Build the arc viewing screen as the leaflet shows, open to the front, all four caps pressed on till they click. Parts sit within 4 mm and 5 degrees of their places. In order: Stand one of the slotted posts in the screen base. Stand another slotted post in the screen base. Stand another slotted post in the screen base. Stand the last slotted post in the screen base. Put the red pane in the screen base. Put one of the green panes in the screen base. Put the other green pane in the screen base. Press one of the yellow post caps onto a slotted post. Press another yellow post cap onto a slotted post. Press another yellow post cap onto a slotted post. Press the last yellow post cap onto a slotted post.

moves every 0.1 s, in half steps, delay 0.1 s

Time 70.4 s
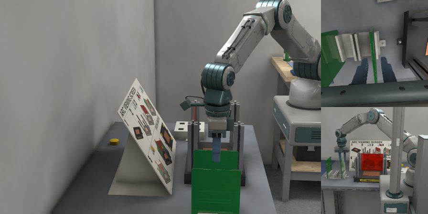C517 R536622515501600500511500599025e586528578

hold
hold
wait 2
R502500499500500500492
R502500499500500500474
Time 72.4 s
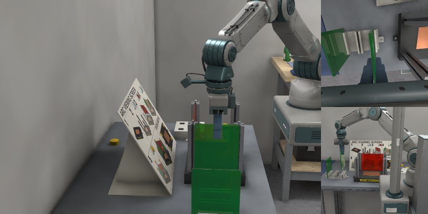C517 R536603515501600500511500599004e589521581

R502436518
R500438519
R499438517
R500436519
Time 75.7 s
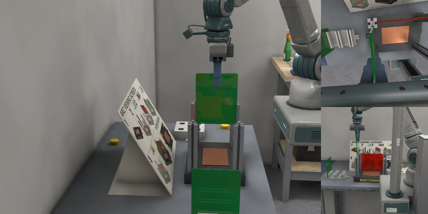C517 R540576547501600500511500599004e602498605

hold
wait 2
R500498500
hold
R500498500
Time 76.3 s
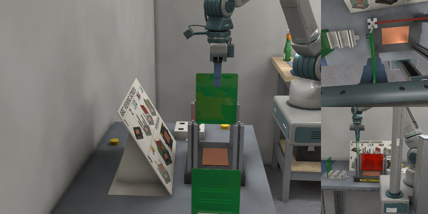C517 R540576547500600500511500599004e602497605

hold
R499500498
R500502500
R500506500
R501508502
R501508502
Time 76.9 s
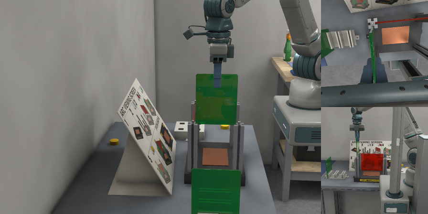C517 R540577547500600500511500599004e602498605

R498508501
R498510501
R500512500
R501510502
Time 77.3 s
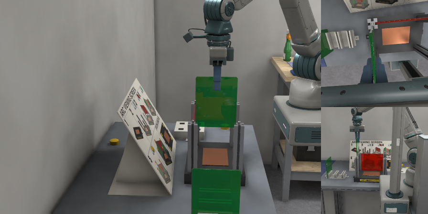C517 R540579547501600500511500599004e602498605

R503510501
R501510502
R500510500
R500510500
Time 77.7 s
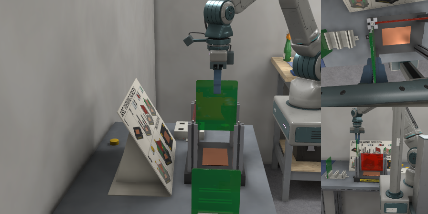C517 R540582547501600500511500599004e601498605

R500510500
R500510500
R501512502
R501512502
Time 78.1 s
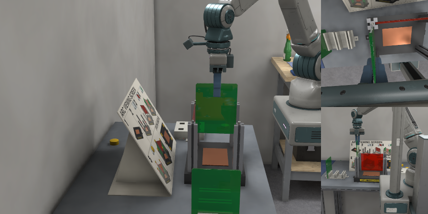C517 R540584547500600500511500599004e601499604

R500512500
R500510500
R500510500
R500510500
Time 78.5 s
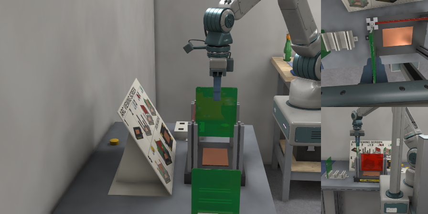C517 R540587547500600500511500599004e600499604

R500510500
R500510500
R502510499
R502510499
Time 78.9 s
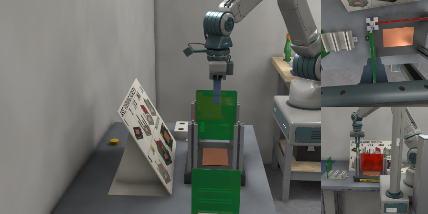C517 R540590547501600500511500599004e600500603

R501510502
R501510502
R501510502
R501510502
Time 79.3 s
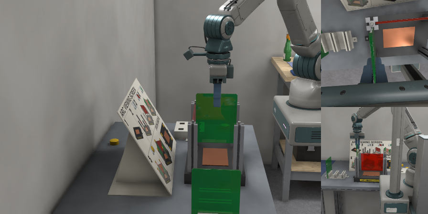C517 R540592547501600500511500599004e599500603

R500512500
R500512500
R500510500
R500510500
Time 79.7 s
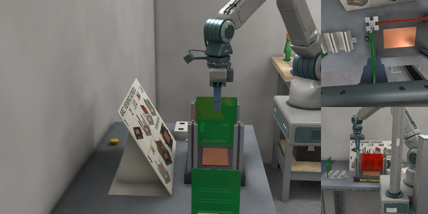C517 R540595547500600500511500599004e598501602

R501512502
R501512502
R500510500
R500510500
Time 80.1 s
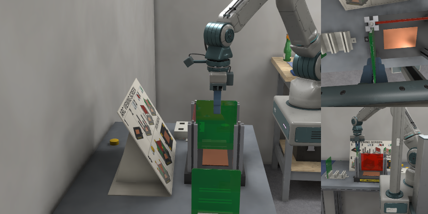C517 R540597547500600500511500599004e598501602

R500510500
R500508500
R500508500
R500510500
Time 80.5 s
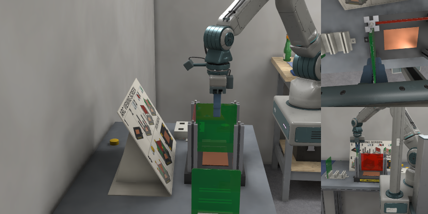C517 R540600547501600500511500599004e597502601

R498512501
R498512501
R499512503
R501510502
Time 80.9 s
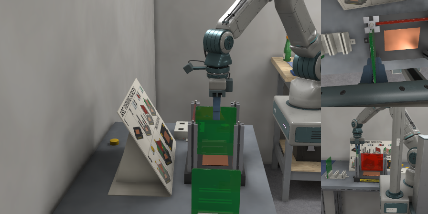C517 R540602547501600500511500599004e596503600

R501510502
R500510500
R500510500
R500510500
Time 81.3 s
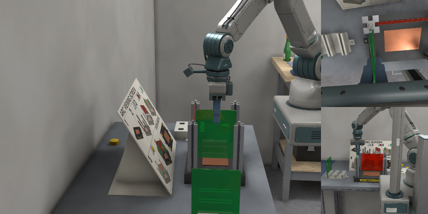C517 R540605547501600500511500599004e595504600

R501510502
R501510502
R501510502
R501510502500502500500
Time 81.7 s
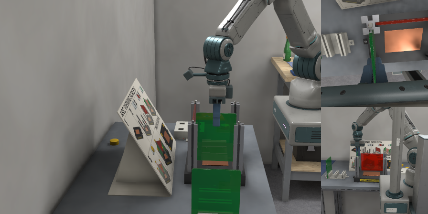C517 R540607547500600500511500599004e595504599

R500510500
R500510500
R500512500
R500512500
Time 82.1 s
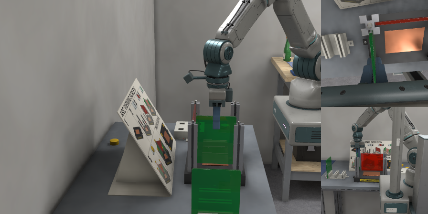C517 R540610547500600500512500599004e594505599

R500510500
R500508500
R500510500
R500510500
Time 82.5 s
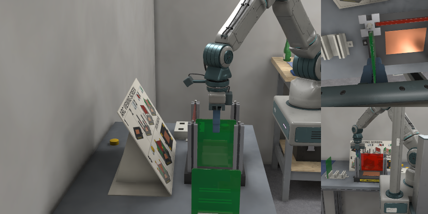C517 R540612547500600500512500599004e593506598

R500510500
R501510502
R501510502
R498510501
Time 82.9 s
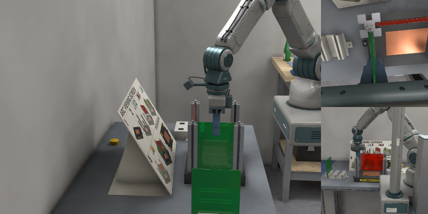C517 R540615547500600500512500599004e593507597

R498510501
R500510500
R500510500
R500500500
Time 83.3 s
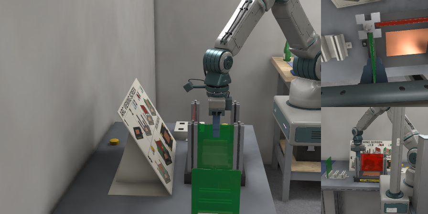C517 R540616547500600500512500599004e592507597

hold
hold
hold
hold
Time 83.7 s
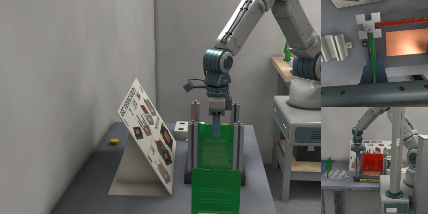C517 R540616547500600500512500599004e592507597

hold
R500500500500500500521
hold
hold
hold
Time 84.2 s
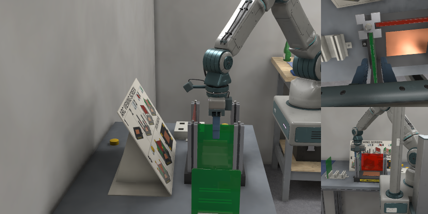C517 R540616547501600500512500599025e592507597

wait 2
R500498500
R498488501
R498474501
R498456501
R501442502
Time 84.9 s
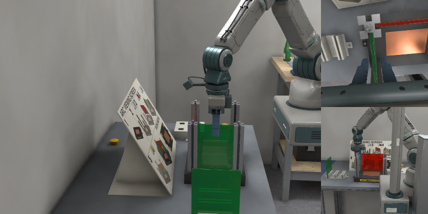C517 R540614547500600500512500599025e593506598

R500438500
R499444496
R498458482499500503500
R499476469502500506500
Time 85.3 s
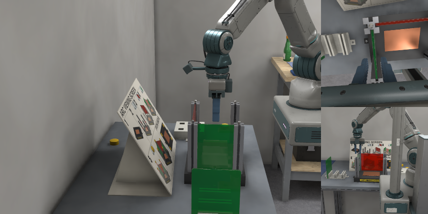C517 R539601547500600500512500599025e596503601

R496492454503500508500
R491502443501500509500
R491508439501498512500
R492510441501498512500
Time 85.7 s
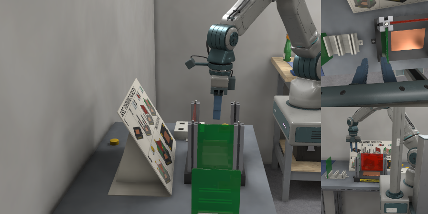C517 R538598537495600500512500599025e597505596

R491508439501500512500
R488508438502500511500
R491510439502500511500
R494512440501500512500
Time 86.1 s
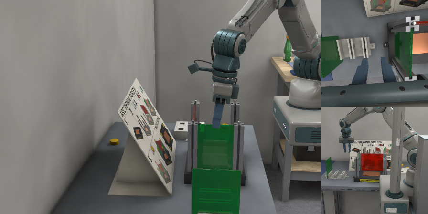C517 R536600524487599502512500599025e597511586

R494510440501500512500
R491508439501500512500
R491506439501500512500
R491506439501500512500
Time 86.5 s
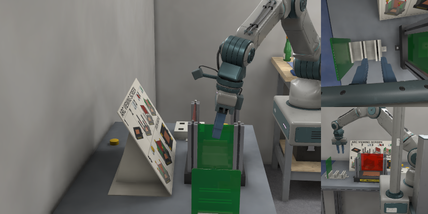C517 R535602511479598503512500599025e597519576

R490506442501500512500
R489508443501500512500
R490510442501500512500
R490512442501500512500
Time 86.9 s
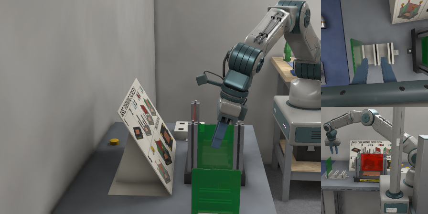C517 R532604498471596504512500599025e597530567

R489518450501498509500
R489526462500500507500
R492538477499500506500
R496550491
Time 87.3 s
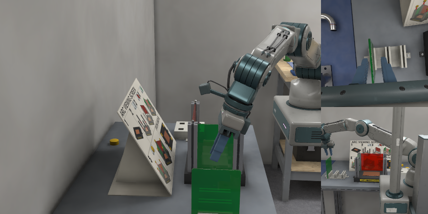C517 R530608487464593504512500599025e597546559

R496556498
R497558502500500500500
R498546501
R498530501
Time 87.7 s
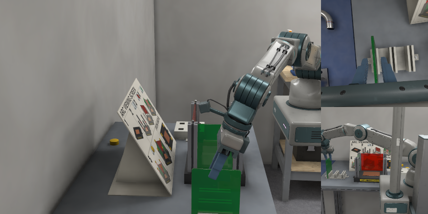C517 R529619485463593504512500599025e596552557

R500512500
hold
hold
hold
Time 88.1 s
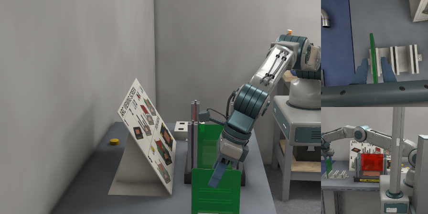C517 R529624485463593504512500599025e596553556

R498500501500500500493
hold
R501500502
hold
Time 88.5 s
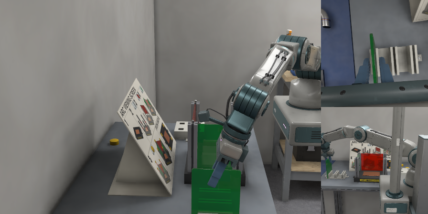C517 R529624485463593504512500599018e596554556

R500498500500500500482
hold
hold
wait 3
R500486500
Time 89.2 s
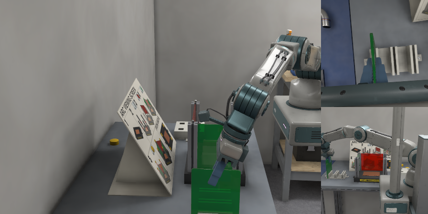C517 R529624485463593504512500599004e596553556

R500470500
R503450501
R505436504
R506430508
